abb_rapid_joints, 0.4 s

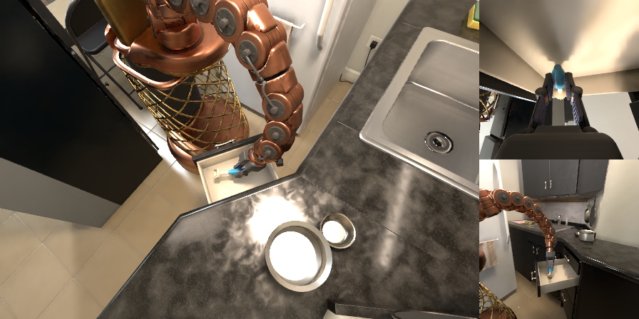R joints 37 22 -19 17 -8 21 -40, 496 -264 704, -40 -34 -85, 65 -76 0, 20. Torso joints 556. Camera 707 -469 1466, -28 29 -91, 81 58 -6
MoveAbsJ [37.1,21.8,-18.9,17.4,-7.7,21.2,-40.4], vmax, fine, tool0;
g_MoveTo 20.2;
Set_torso [556.0];

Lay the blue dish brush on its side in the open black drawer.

MoveAbsJ [41.0,23.6,-21.3,16.4,-9.0,20.7,-37.2], vmax, fine, tool0;
g_MoveTo 0.0;
